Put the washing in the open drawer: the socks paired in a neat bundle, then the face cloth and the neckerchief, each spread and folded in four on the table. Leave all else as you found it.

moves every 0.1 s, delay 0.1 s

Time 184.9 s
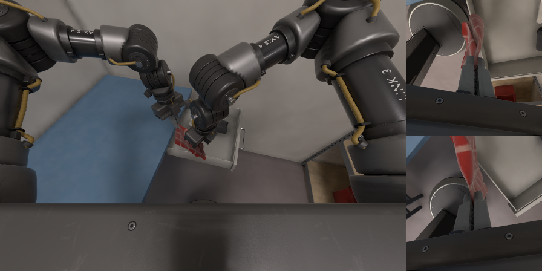C557 R497613317483598514564500577003e557522328 L475613336517598486564500577003e407528326 E500557

R534501527500478500500 L522501507500478500500
R533501527500479500500 L522502507500479500500
R529502525500481500500e540505495 L522502507501481500500
R526505522500482500500e532505495 L519505505500483500500
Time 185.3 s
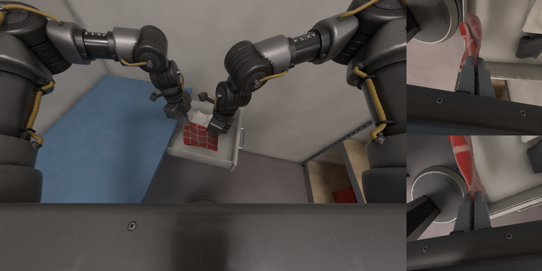C557 R511614328479598508539501592003e580525329 L484614339520598491538500592003e412531328 E500557

R518514514500487500500e520511498 L513513502500488499500
R510523507501493500500e509517501 L506522500500493499500
R503530501501497500500 L501530498e502519503
R500532499 L500533498e502520503
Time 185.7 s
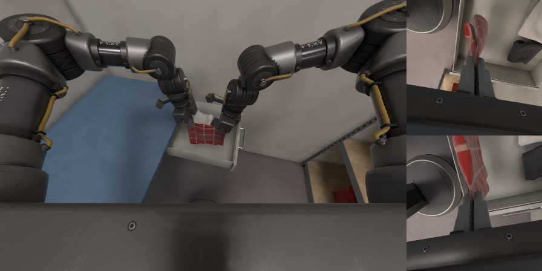C557 R517620333478598505524500597003e589529328 L489620340521598494524500597003e416535330 E500557

R500534497 L499535497e503521502
R500535496 L500535497e504524501
R500533497 L500533498
R499531499 L500531500
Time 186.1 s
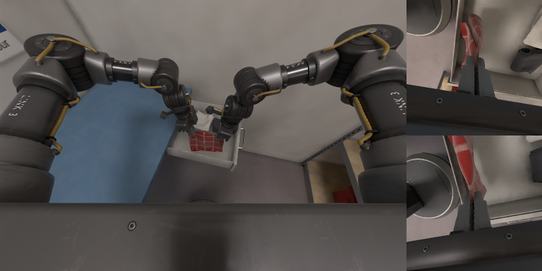C557 R517634332478598505524500597003e588540330 L489634339521598494524500597003e417544331 E500557

R500528502 L500528503
R502523506 L501523506
R503519509500500500500 L502519509
R503517509 L503517509
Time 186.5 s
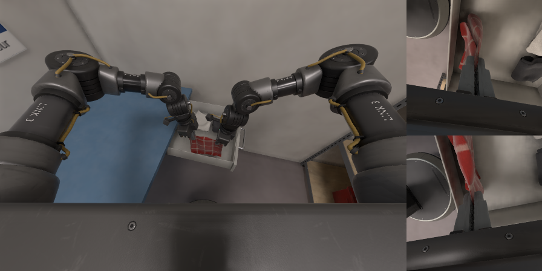C557 R518645334478598505523500597003e587549330 L489645340522597494524500597003e419553331 E500557

R502515506 L502515507
R500513503 L500514502
R498510497 L498511496
R497507490 L497507491
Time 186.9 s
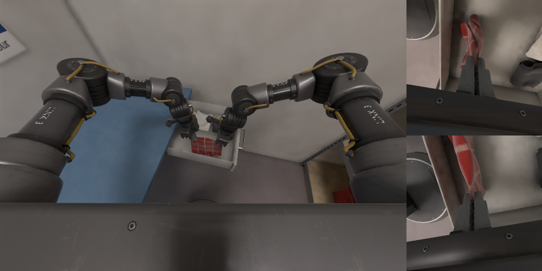C557 R518651336479598505524500597003e587554330 L490651342522597494524500597003e421557331 E500557

R497504485 L496504486
R497503484 L496502484500499500500
R497502486 L497502486
R497501490 L498501490
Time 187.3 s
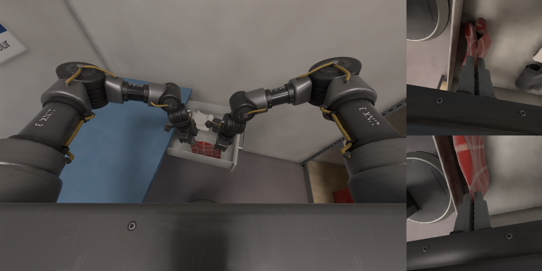C557 R517653331479598505523500597003e586557330 L488653337522597495523500597003e419560330 E500557

R498501494
hold
L500500500
hold
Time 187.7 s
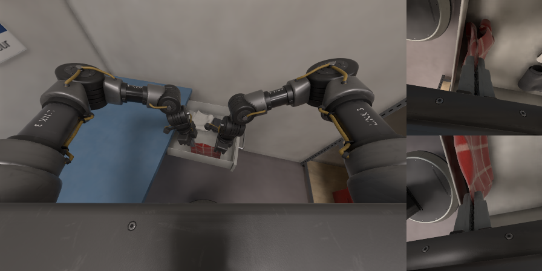C557 R516654329479598505524500597003e585557330 L488654335522597495523500597003e418560330 E500557

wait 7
R501502502 L501502502
R502504506 L502504506
R503508511 L502509511
R504512515 L503512515
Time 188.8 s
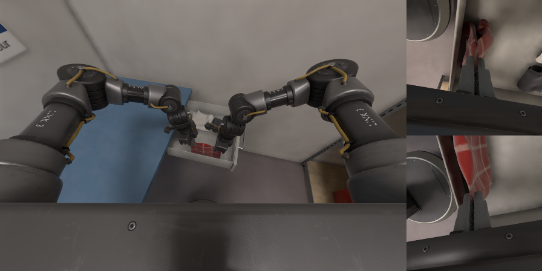C557 R517655330479598505523500597003e586558330 L488655337522597495523500597003e419561330 E500557

R505516517 L504516517e511506501
R505518518 L504517518
R505519518 L504519519
R505519519 L505520519
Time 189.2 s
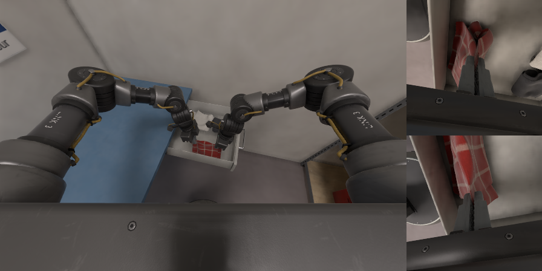C557 R518661337479598505523500597003e586561329 L490661344522597494523501597003e423563331 E500557

R505520519 L505521520
R505520520 L505521520
R505520520 L505521520
R505520520 L504521520
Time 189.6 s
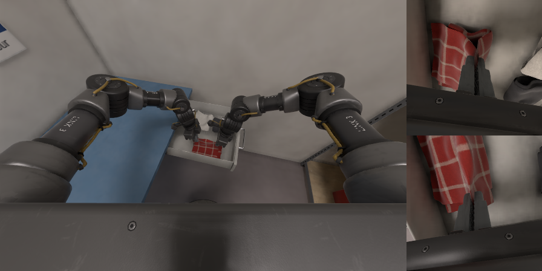C557 R520669345479598505524501597003e585566329 L492669352522597494523501597003e430569330 E500557

R505518520 L505518521
R505518519 L505517520
R505516519 L504516519
R504515517 L504515516
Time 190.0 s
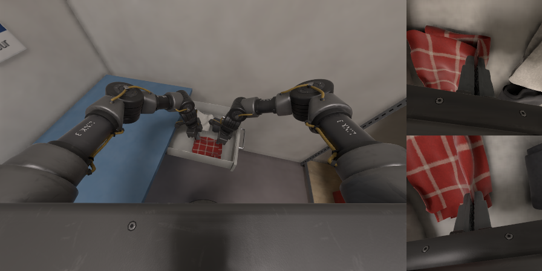C557 R522677353479598505523501597003e583571328 L494677360522597494523501597003e439574329 E500557

R503511513 L503511513
R502507509 L502507509
hold
hold
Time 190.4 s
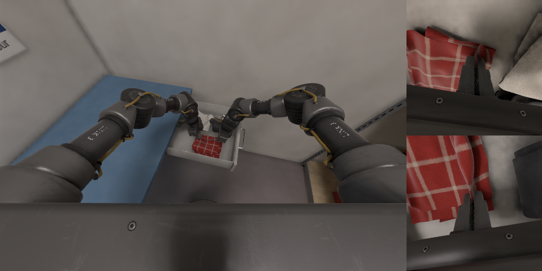C557 R523681358478598505524500597003e580574328 L495681365522597495523500597003e447578327 E500557

hold
R500500500
hold
R500500501 L500500501
R501500503 L501500502
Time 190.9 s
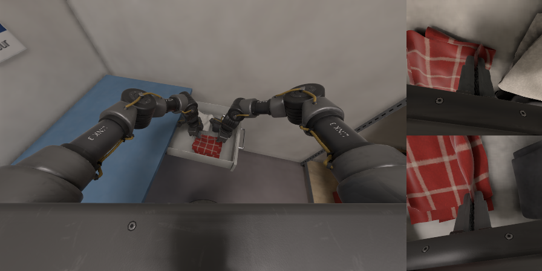C557 R523681358479598505524500597003e579575328 L495681365522597495523500597003e448579327 E500557

R501499505 L501500504
R502499508 L502500507
R503499510 L502500508
R503499511 L502499508
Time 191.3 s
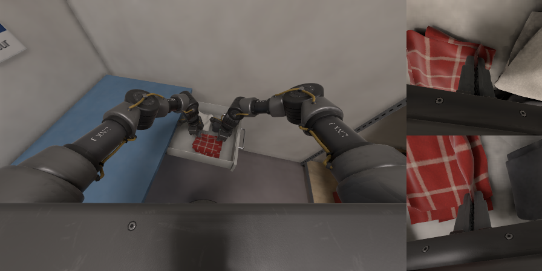C557 R524681361479598505523500597003e579574328 L495681367522597495523500597003e450579326 E500557

R502499510 L502499507
R501499508 L501499506
L501500504
R500500502
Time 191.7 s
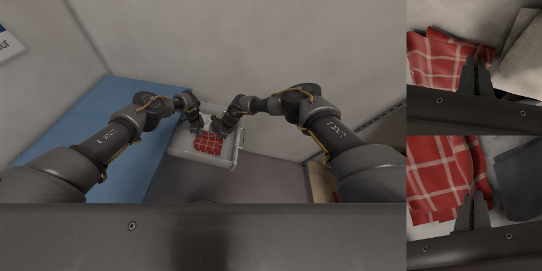C557 R525680364479598505523500597003e577574328 L496680370522597495523500597003e456580325 E500557

hold
R500500500
hold
L500499499
R500500498 L500500498
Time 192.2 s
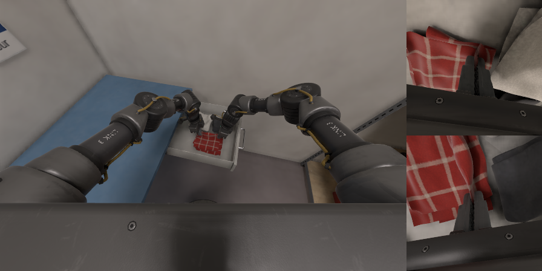C557 R525680364479598505523500597003e577574328 L496680370522597495523500597003e457580325 E500557

R499500495 L499500496
R498501492 L498501494
R497501490 L497501492
R497501489 L497502490
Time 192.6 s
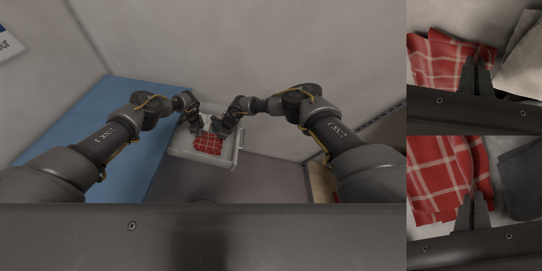C557 R524681362479598505523500597003e577574328 L496681368522598495523500597003e454580325 E500557

R498501489 L497501490
R498501491 L498501492
R499501493 L499501495
L500501497
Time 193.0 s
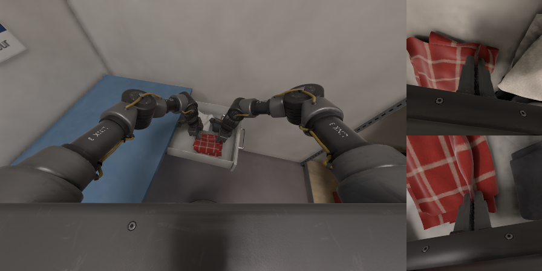C557 R523681358478598505524500597003e579575328 L495681365522597495523500597003e448579327 E500557

R500501499
hold
hold
hold
R501499504500500500515 L500500502500500500514
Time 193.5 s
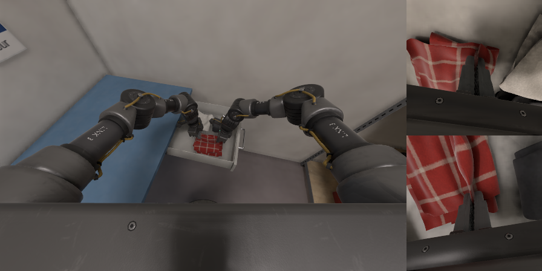C557 R523681358479598505524500597003e579575328 L495681364522597495523500597003e447579327 E500557

R502499507500500500525 L501500505500500500525
R502499509 L502500507
R502500508 L502500506500500500509
R501500502500499500490
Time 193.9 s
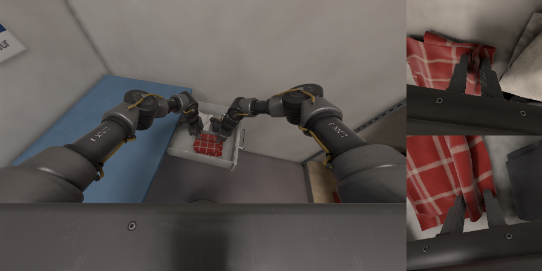C557 R524681360478598505524500597028e578575328 L495681366522597495523500597026e450579326 E500557

R500499498500500500490
R501498504500500500490 L502499507500500500510
R503495514 L504495515
R504486516500500500510 L505485517
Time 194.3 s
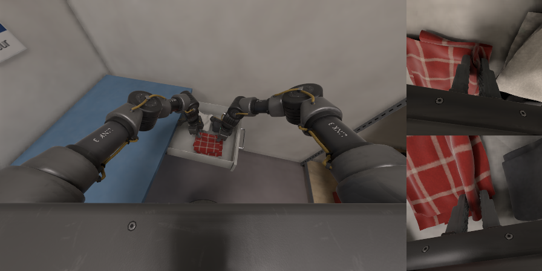C557 R524680362479598505523500597018e578575328 L496681368522597495523500597019e453580326 E500557

R503475512500500500512e502479505 L504474513500500501503
R501460506 L501460506
R500451500500500500503 L499450500500500500503
R499442497 L498441498e463452516
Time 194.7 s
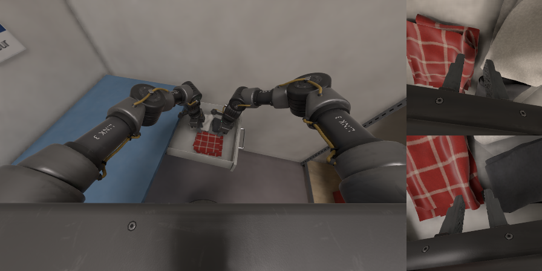C557 R525669366478598505523500597033e578567330 L497669372521598495523501597033e456574326 E500557

R500439495500500499508 L499438496500500500508
R503438492499500498500 L495438493500500501500
R507439487499500497510 L490439491500500503510
R513443479498500494500 L479443487501500506500
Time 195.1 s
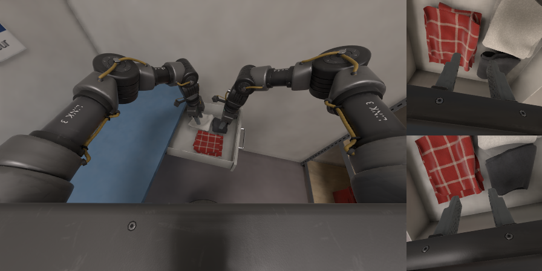C557 R526644364480598505523500597048e585550331 L495645371520598496523500597047e443556332 E500557

R519447471497500491509 L470447484502500509509
R524450467497500489500e507454492 L463450482502500511500e474455497
R525453468497500488500 L463453483502500511500e479449493
R521463474497500490500 L469463485501500510500e487456492
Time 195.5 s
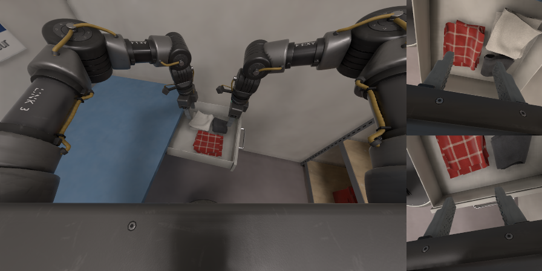C557 R534623353491600503523499597060e591533328 L484624365508600499523499597060e432539332 E500557

R515475481497500493500 L478475489501500507500e493468493
R508487491 L489487495500500504500
hold
hold
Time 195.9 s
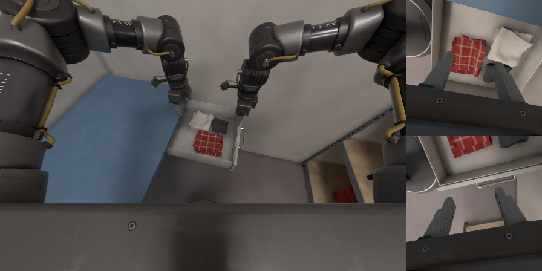C557 R539614347499600500523500597060e592522326 L476614361500600500523499597060e427525330 E500557

hold
hold
hold
hold
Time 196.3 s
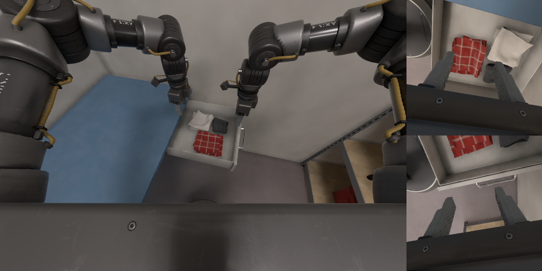C557 R539614346500600500523500597060e592522325 L476614361500600500523500597060e428525330 E500557

hold
hold
hold
hold
hold
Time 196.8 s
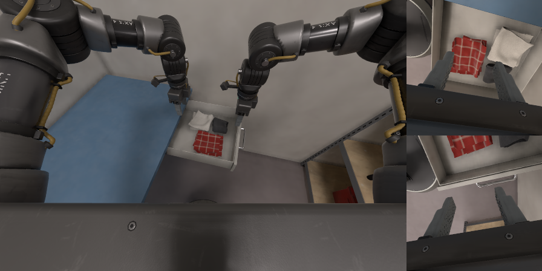C557 R539614346500600500523500597060e592522325 L476615361500600500523500597060e428525329 E500557

hold
hold
hold
hold
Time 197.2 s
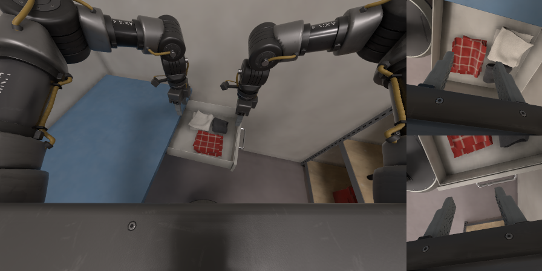C557 R539614346500600500523500597060e592522325 L476615361500600500523500597060e428525329 E500557

done
